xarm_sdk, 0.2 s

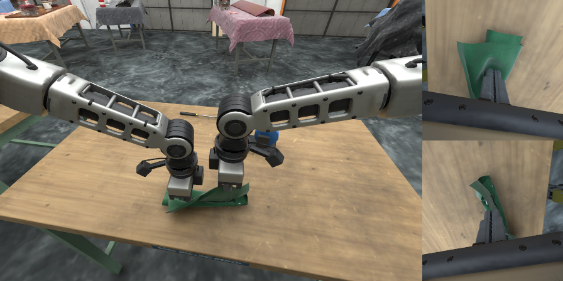R 375 -26 934, 0 0 -100, -100 5 0, 2. L 374 79 879, 0 0 -100, 100 -5 0, 1. Base. Camera 123 4 1318, 73 3 -68, 5 -100 0
right.set_servo_cartesian([375.0, -25.8, 934.2, -179.9, 0.2, -92.6])
right.set_gripper_position(13)
left.set_servo_cartesian([374.5, 78.8, 878.5, 179.8, 0.1, 87.4])
left.set_gripper_position(7)
base.move(0.0, 0.0, 0.0)

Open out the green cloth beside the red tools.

right.set_servo_cartesian([375.7, -24.8, 935.3, -180.0, 0.1, -92.7])
right.set_gripper_position(0)
left.set_servo_cartesian([373.5, 79.7, 873.5, 180.0, -0.1, 87.3])
left.set_gripper_position(42)
base.move(-0.1, 0.1, 0.0)
